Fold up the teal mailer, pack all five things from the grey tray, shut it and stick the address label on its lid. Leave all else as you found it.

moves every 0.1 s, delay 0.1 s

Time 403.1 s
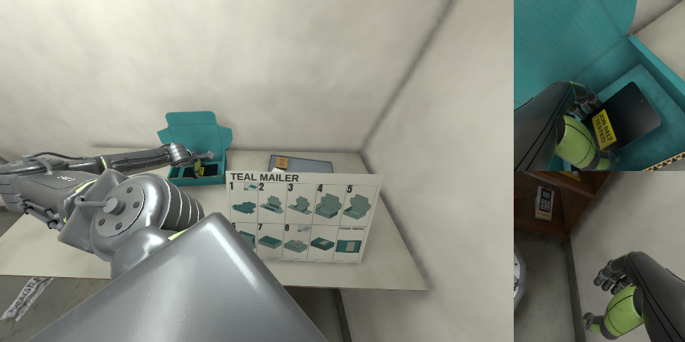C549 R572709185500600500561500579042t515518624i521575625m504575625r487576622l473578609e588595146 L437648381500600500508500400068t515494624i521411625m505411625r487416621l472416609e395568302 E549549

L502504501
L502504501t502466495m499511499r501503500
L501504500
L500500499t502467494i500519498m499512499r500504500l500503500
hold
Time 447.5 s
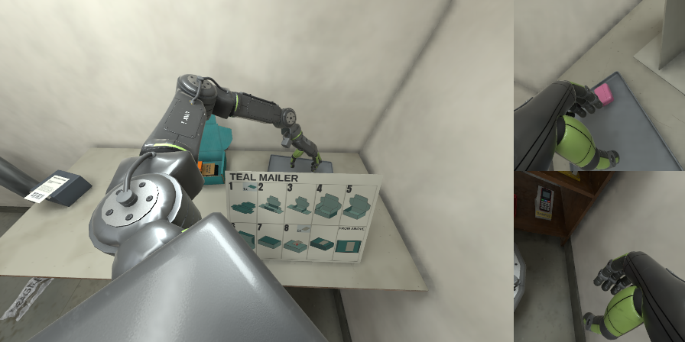C549 R572709185500600500561500579042t515518624i521575625m504575625r487576622l473578609e587595145 L550631371498600495402499519066t515494625i521413626m504412626r487412622l473410609e465552355 E549549

L539515492
L538515491500501499500
L534513490500502499500
L521509494
L506509498
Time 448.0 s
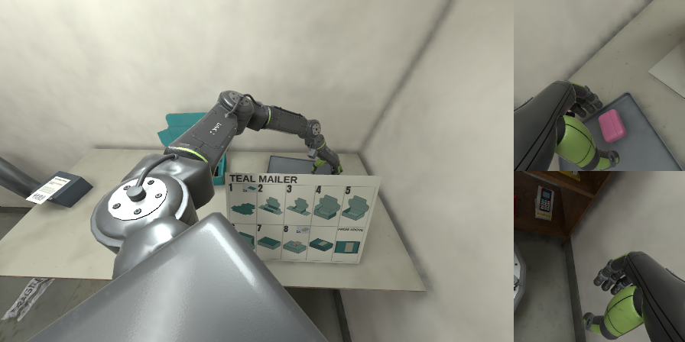C549 R572711185500600500561500579042t515518624i521575625m504575625r487576622l473578609e586596146 L571640366498600494403500522066t515494625i521413626m504412626r487412622l473410609e486561352 E549549

L498506500
hold
hold
hold
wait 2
L498498500
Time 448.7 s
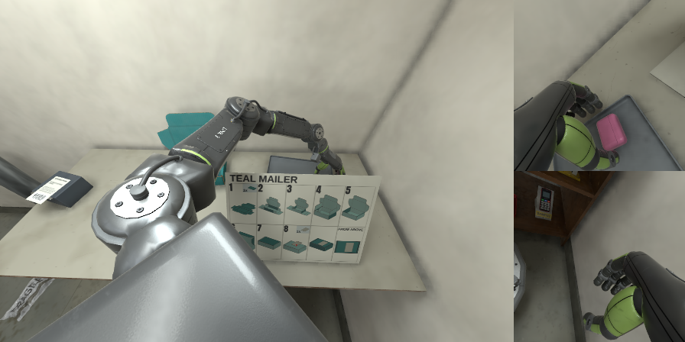C549 R572711185500600500561500579042t515518624i521575625m504575625r487576622l473578609e586596146 L573643366498600495403500523066t515494625i521413626m504412626r487412622l473410609e488563351 E549549

L497498500
hold
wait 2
L499500500
L498502499
L498504499
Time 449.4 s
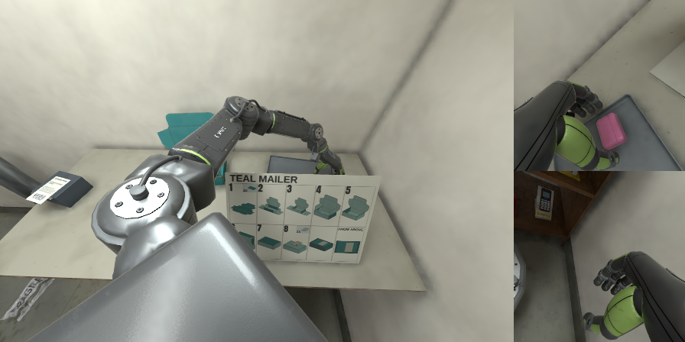C549 R572711185500600500561500579042t515518624i521575625m504575625r487576622l473578609e586596146 L573643366499600495403500522066t515494625i521413626m504412626r487412622l473410609e488563351 E549549

L498505499
L498505499
L498505499
L499505499
L499505499
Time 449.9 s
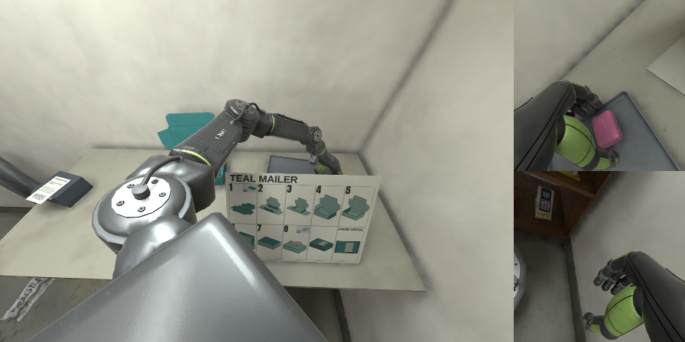C549 R572711185500600500561500579042t515518624i521575625m504575625r487576622l473578609e586596146 L572646365498600494403500522066t515494625i521413626m504412626r487412622l473410609e487565351 E549549

L499505499
L499505500
L498505500
L498504500
L498504500
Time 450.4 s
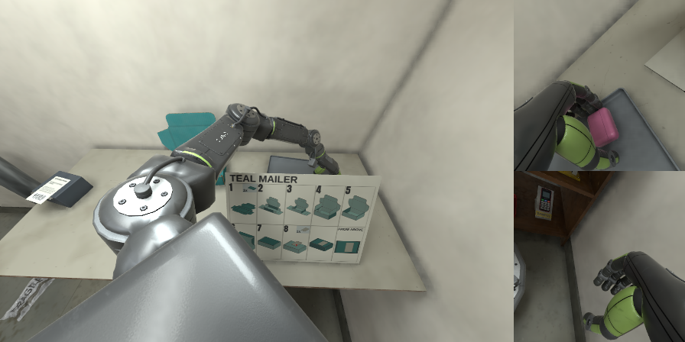C549 R572711185500600500561500579042t515518624i521575625m504575625r487576622l473578609e586596146 L572650365498600494403500523066t515494625i521413626m504412626r487412622l473410609e488568350 E549549

hold
hold
hold
L502499499t500496500i500505500m500505500r500505500l500504500
L504500498
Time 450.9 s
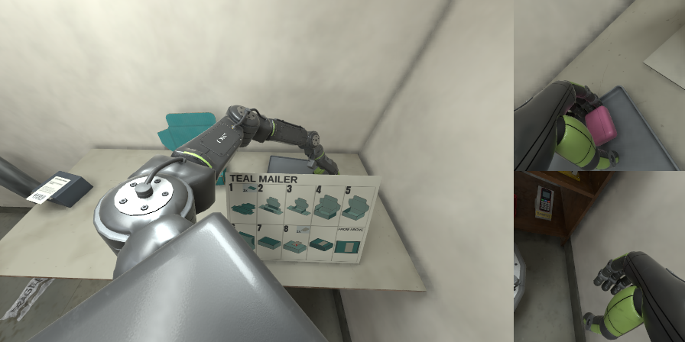C549 R572711185500600500561500579042t515518624i521575625m504575625r487576622l473578609e586596146 L572651366499600495403500522066t515494625i521413626m504413625r487412622l473410609e488568350 E549549

Lt500496500m500505500r500505500l500504500
Lt500496500i500505500m500505500r500505500l500505500
Li500505500m500505500r500505500l500505500
Lt500496500i500505500m500505500r500505500l500505500
Lt500496500i500505500m500505500r500505500l500505500
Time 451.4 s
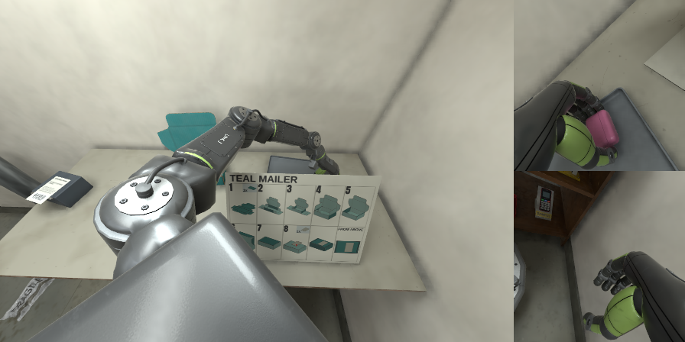C549 R572711185500600500561500579042t515518624i521575625m504575625r487576622l473578609e586596146 L573651365499600494403500523051t515488625i521421626m504422625r487421622l473419609e489569350 E549549

Lt500501500i500505500m500499500r500505500l500505500
Lt500499500i500501500m500501500r500506500l500505500
Lt500491499i500503499m500502499
L499496500t501483498i500505499m500504499r500502499l500502500
L500487500t501480497i500508499m500505499r500503499
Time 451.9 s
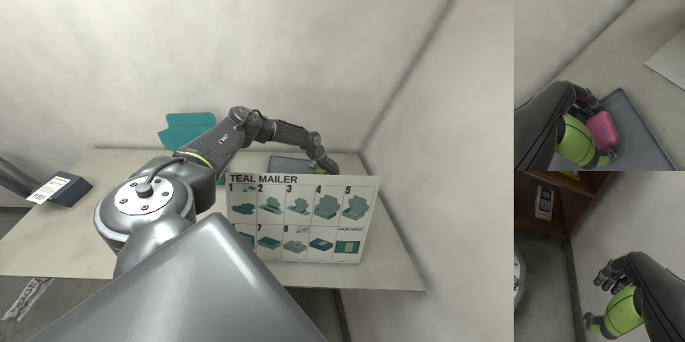C549 R572711185500600500561500579042t515518624i521575625m504575625r487576622l473578609e586596146 L573651365498600495403500523049t515488625i521424625m504424625r487427622l473426609e489569350 E549549

L499476500t500482497
L493469501500498500500t500481497i499510498m500507499r501502500l500502500e489476507
L485468504500497500500i499511498r501502500
L472476508500495500500t500482497
L462486510500493500500r501503499
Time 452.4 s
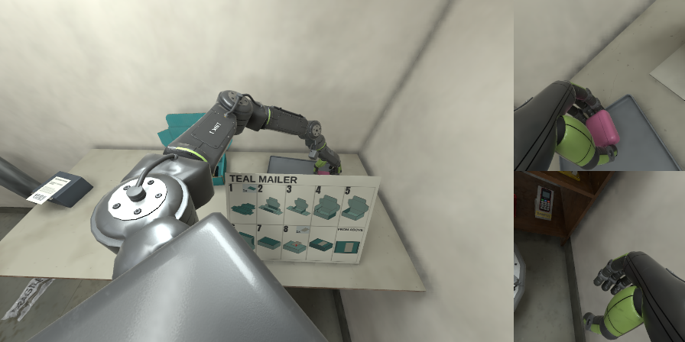C549 R572711185500600500561500579042t515518624i521575625m504575625r487576622l473578609e586596146 L569638366499600495402500519047t516486624i521424625m504424626r487426622l472428609e484560353 E549549

L458490509500492500500
L459490508500493500500e462485502
L460489507500493500500
L460488507500492500500
L459489507500492500500
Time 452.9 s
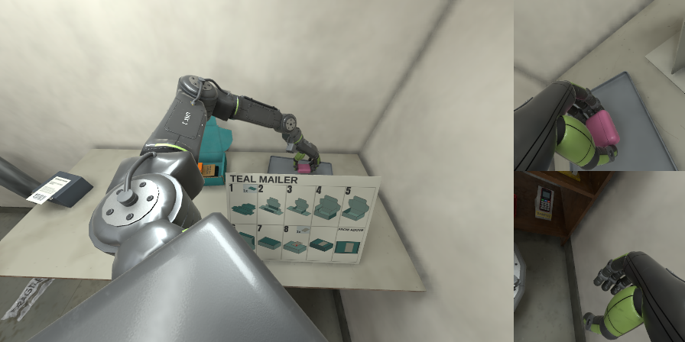C549 R572711185500600500561500579042t515518624i521575625m504575625r487576622l473578609e586596146 L547633371500600495400500505047t516486624i521424625m504424626r487427621l472428609e463552354 E549549

L460490508500492500500
L461492508500490500500e461502491
L463494507500488500500
L464496504500486500500t499482497r500502500
L467497501500484500500e464506485
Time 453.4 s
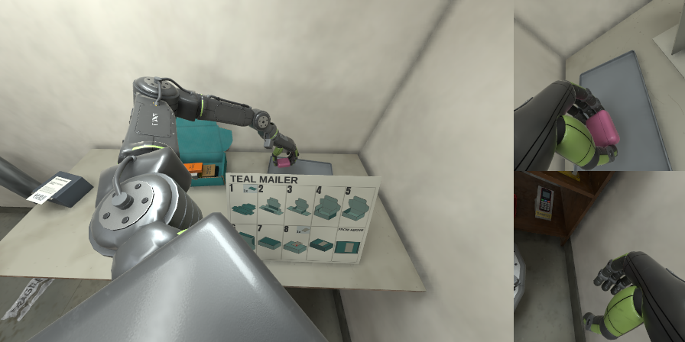C549 R572711185500600500561500579042t515518624i521575625m504575625r487576622l473578609e587596146 L527629376501600496401501486047t516486624i521424625m504424626r487427621l472428609e441551350 E549549

L467498500500484500500
L465498501500484500500
L464498502501483500500
L464499502501483500500
L465500501500484500500
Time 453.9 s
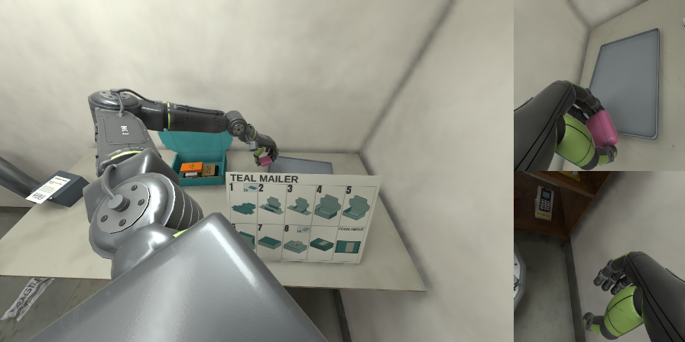C549 R572710185500600500561500579042t515518624i521575625m504575625r487576622l473578609e587596146 L508628377503600497410502456047t515486624i521424625m504424626r487426622l472428609e422553340 E549549

L466500500500484500500
L466500500500484500500
L466498501500484500500
L466497501500483500500
L466497501501483501500
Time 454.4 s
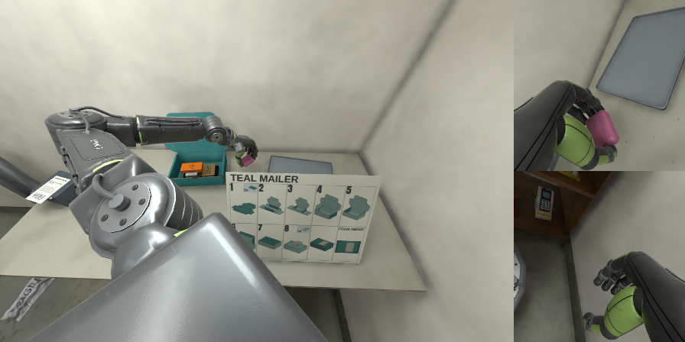C549 R572710185500600500561500579042t515518624i521575625m504575625r487576622l473578609e587596146 L489628378504600499428502431047t515486624i521424625m504424626r487426622l472428609e408557327 E549549

L468498501501484501500
L472499501500484500500
L475501501500484500500
L477502501500484500500
L478502501501483500500
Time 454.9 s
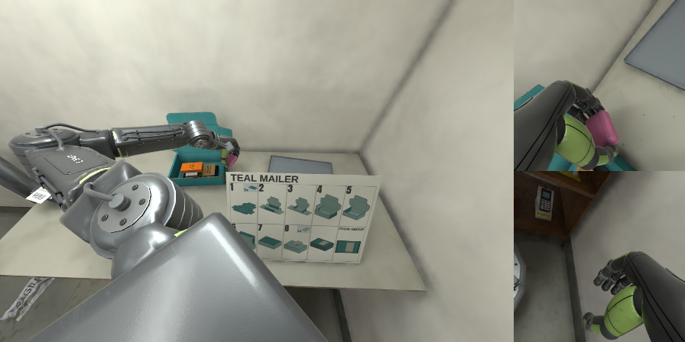C549 R572710185500600500561500579042t515518624i521575625m504575625r487576622l473578609e587596146 L473628378505600501453503412047t515486624i521424625m504424626r487426622l472428609e399560315 E549549

L479501501501483500500
L480502501500484500500
L480503501500484500500
L480502502500484500500e497509489
L479502502501484500500
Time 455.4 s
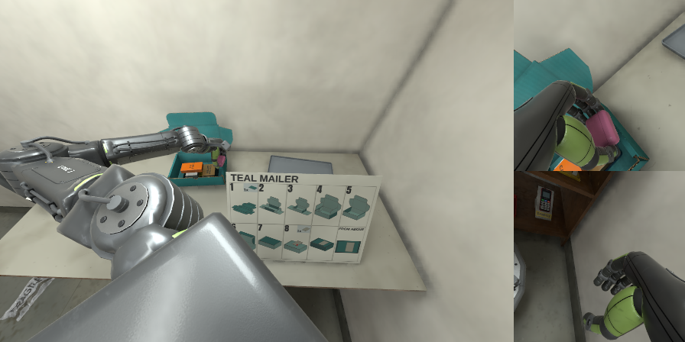C549 R572710185500600500561500579042t515518624i521575625m504575625r487576622l473578609e587596146 L461629379505600503482504402047t515486624i521424625m504424626r487426622l472428609e396563308 E549549

L477507504501484500500
L476513506500486500500
L480513507500490500500
L486511506500494501500t498482497i500510499m500507498r501503499
L493505504500497501500
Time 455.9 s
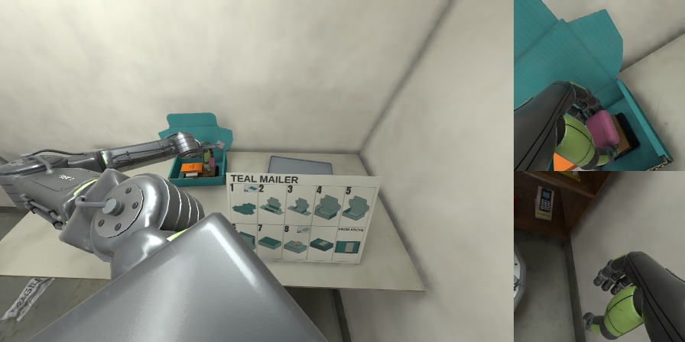C549 R572711185500600500561500579042t515518624i521575625m504575625r487576622l473578609e587596146 L449635382504600505507505400047t515486624i521424625m504424626r487426622l472428609e395568304 E549549

L499501501
hold
Lt501481497i500509498r501502500
hold
hold
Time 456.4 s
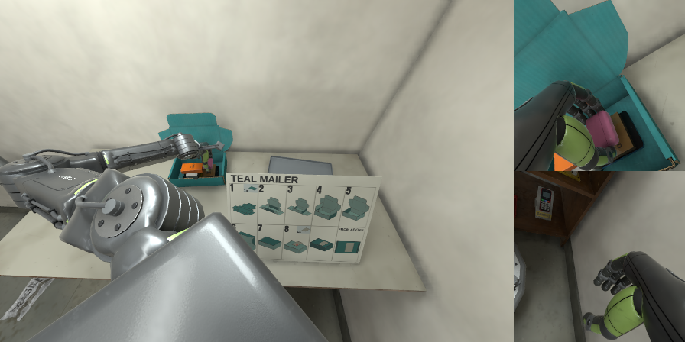C549 R572711185500600500561500579042t515518624i521575625m504575625r487576622l473578609e587596146 L448636382503600505508505400047t514486624i521425625m504424625r487426622l472428609e396568304 E549549

hold
L502500501
hold
L502499500
hold
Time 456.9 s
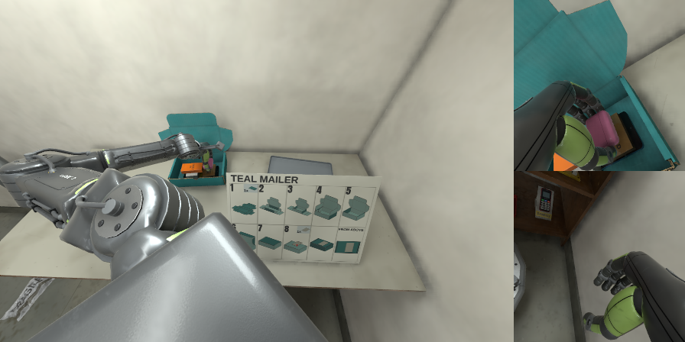C549 R572711185500600500561500579042t515518624i521575625m504575625r487576622l473578609e587596146 L448636383503600505508505400047t514486624i521425625m504424625r488426622l472428609e396568304 E549549

hold
L501500500t502481497r500503499
L500503500
L500505501
L500505501
L501505501
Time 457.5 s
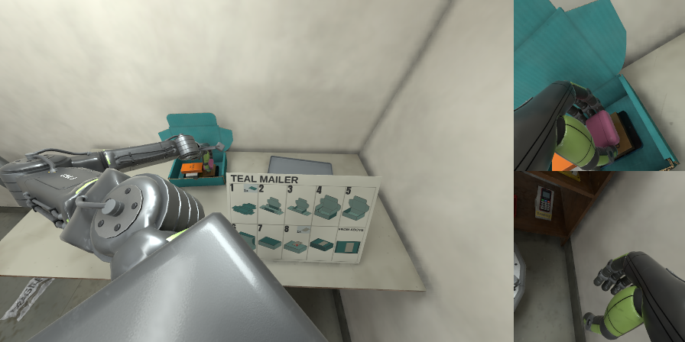C549 R572711185500600500561500579042t515518624i521575625m504575625r487576622l473578609e587596146 L448638383503600505508505400047t515486624i521425625m504425625r487427621l472428609e396568305 E549549

L501505501
L500505501
L500504501e500505499
L501504501
L500505500
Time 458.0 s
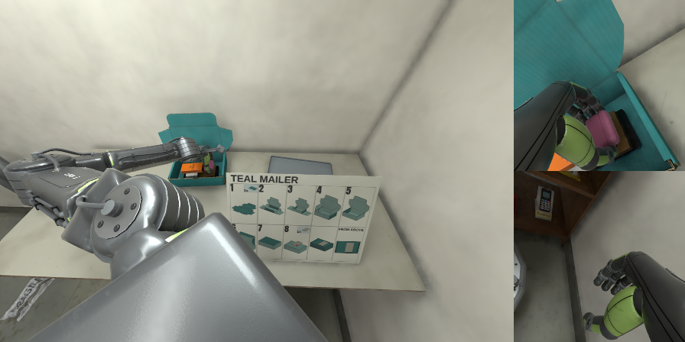C549 R572711185500600500561500579042t515518624i521575625m504575625r487576622l473578609e587596146 L448641383503600505508505400047t515486624i521425625m504425625r487427621l472428609e396569305 E549549

L501504501
L501505501
L501505501
L501505500
L500505500
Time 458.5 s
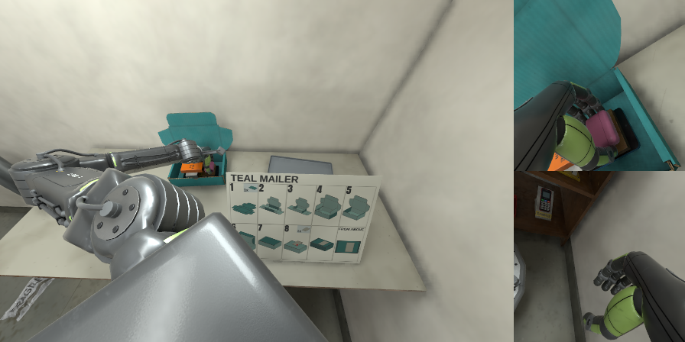C549 R572711185500600500561500579042t515518624i521575625m504575625r487576622l473578609e587596146 L448643384503600505508505400047t515486624i521425625m504425625r487427621l473428609e397570306 E549549

L500505500
L500505500499500499500
L500505500
L501499500501500501500
L501498500501500501500
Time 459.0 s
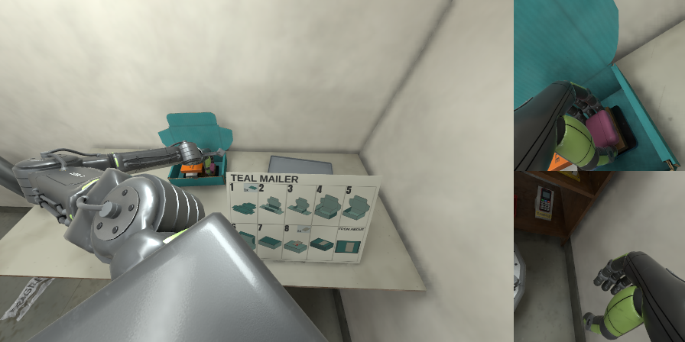C549 R572711185500600500561500579042t515518624i521575625m504575625r487576622l473578609e587596146 L448646384504600504508504400047t515486624i521425625m504424625r487427621l473428609e397570307 E549549

hold
hold
hold
hold
Lt500488499i499506499m500505499r500501500
Lt500497500i500501500m500501500r500501500
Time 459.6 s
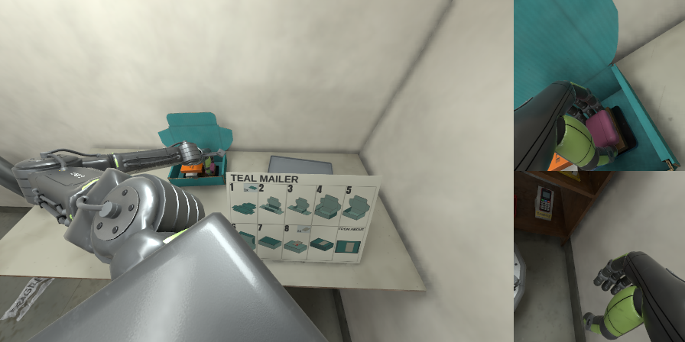C549 R572711185500600500561500579042t515518624i521575625m504575625r487576622l473578609e587596146 L448645384504600505508505400047t515486624i521424625m504424625r487427621l473428609e397570307 E549549

Lt500501500i500498500m500498500r500498500l500498500
Lt500503500i500496500m500496500r500496500l500496500
Lt500505500i500494500m500493500r500492500l500492500
Lt500504500i500495500r500492500l500489500
Lt499500500m500497500
Lt500498500l500495500
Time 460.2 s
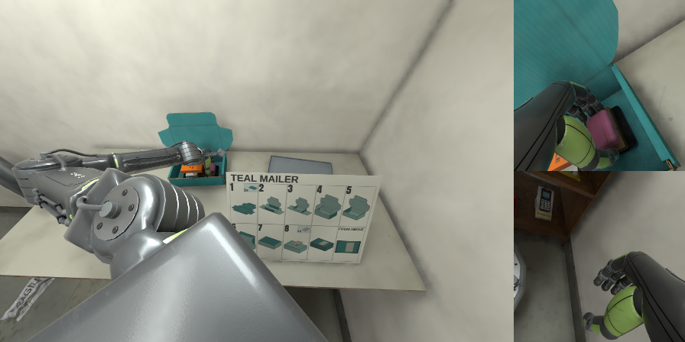C549 R572711185500600500561500579042t515518624i521575625m504575625r487576622l473578609e587596146 L448646384504600505508505400059t515492624i521418625m504418625r487419621l473420609e397570307 E549549

hold
L501498499t500499500r501500500
L501494499
L501487498
L501481497
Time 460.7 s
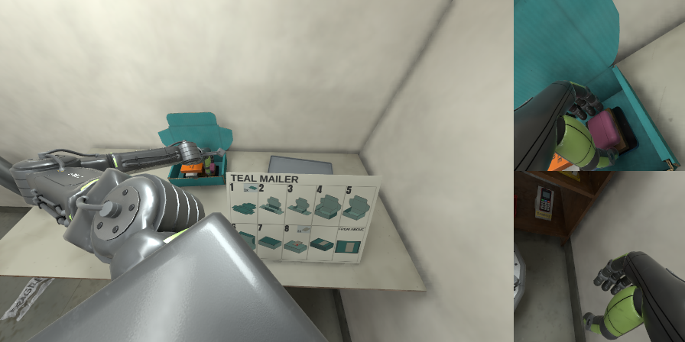C549 R572711185500600500561500579042t515518624i521575625m504575625r487576622l473578609e587596146 L448644383504600505508505400058t515490624i521417625m504417625r488417621l473415609e397570306 E549549

L502474497
L501470495
L501469490500503501500e494495485
L501471485501506502500
L500473484501508502500
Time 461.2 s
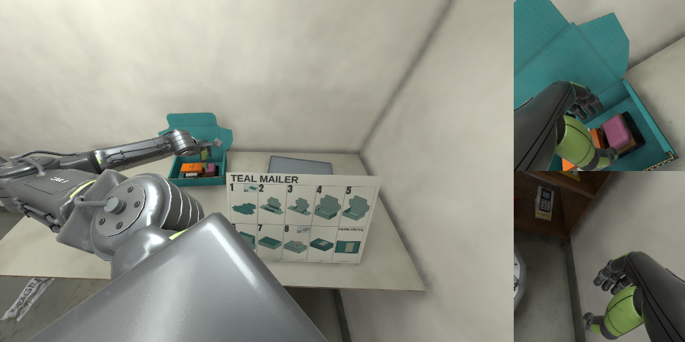C549 R572711185500600500561500579042t515518624i521575625m504575625r487576622l473578609e587596146 L448630380503600506505505400058t515490624i521417625m504417625r488417621l473415609e394567301 E549549

L499476485501507502500
L500480488501505502500
L500486492500504502500
hold
L501498500
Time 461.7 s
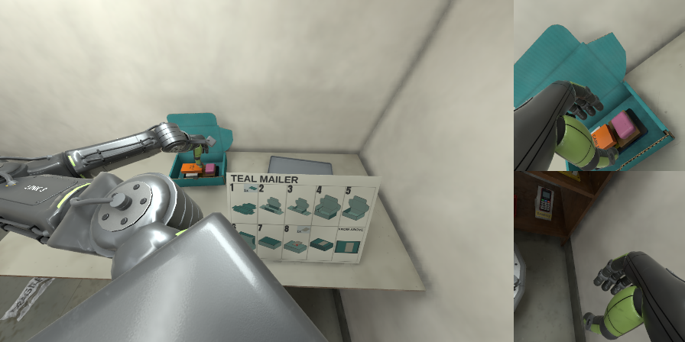C549 R572711185500600500561500579042t515518624i521575625m504575625r487576622l473578609e587596147 L447620373500600507494507400058t515490624i521417625m504417625r488417621l473415609e391563293 E549549

hold
hold
B499501501
B497504504
B493510510
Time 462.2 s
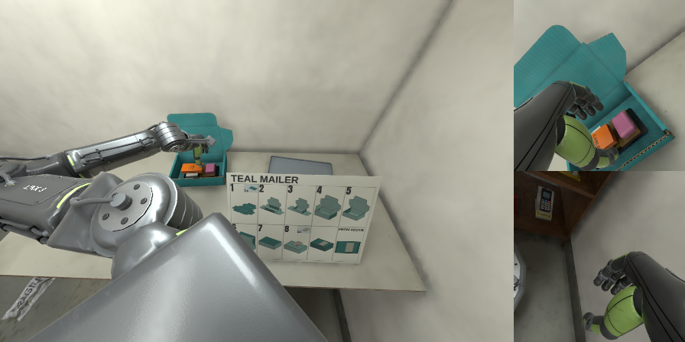C549 R572711185500600500561500579042t515518624i521575625m504575625r487576622l473578609e587596146 L447620373500600507494507400058t515490624i521417625m504417625r488417621l473415609e391562293 E549549

B488516516
B483522522
L497501501500500499500 B478528528
B474534534
B470538539
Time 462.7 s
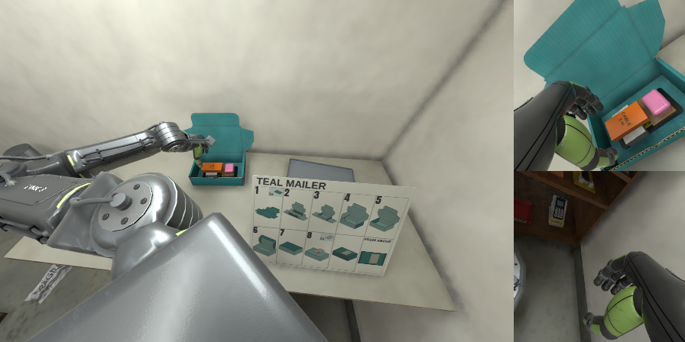C549 R572711185500600500561500579042t515518624i521575625m504575625r487576622l473578609e587596145 L447620373500600507494507400058t515490624i521417625m504417625r488417621l473415609e393562294 E549549

B466542543
B463546547
B461549551
B458552554
B456554555
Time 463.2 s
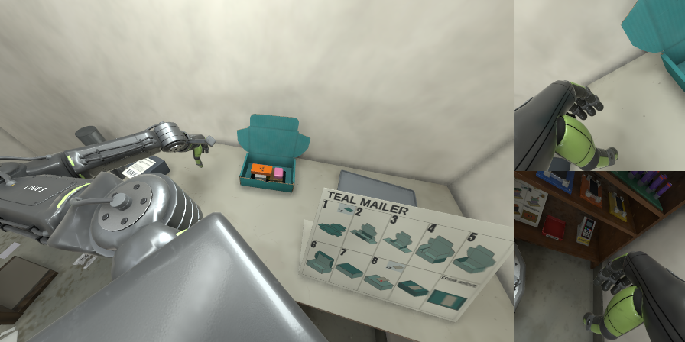C549 R572711185500600500561500579042t515518624i521575625m504575625r487576622l473578609e588596143 L447620373500600507494507400058t515490624i521417625m504417625r488417621l473415609e396562294 E549549

B455555556
B455555557
B455555558
B455554557
B456553555
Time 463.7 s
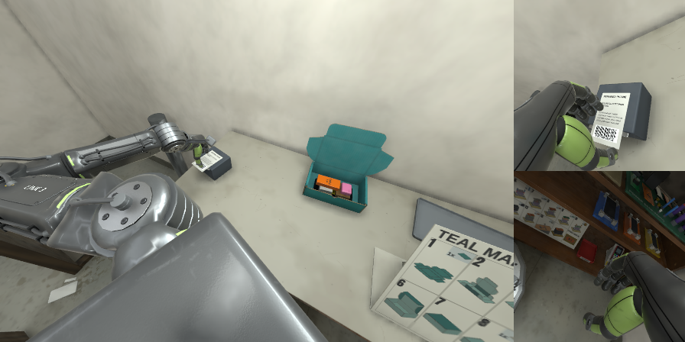C549 R572711185500600500561500579042t515518624i521575625m504575625r487576622l473578609e589596143 L448620373500600507494507400058t515490624i521417625m504417625r488417621l473415609e397562294 E549549

B459551553
B461549550
B464545546
B467541542
B471537538
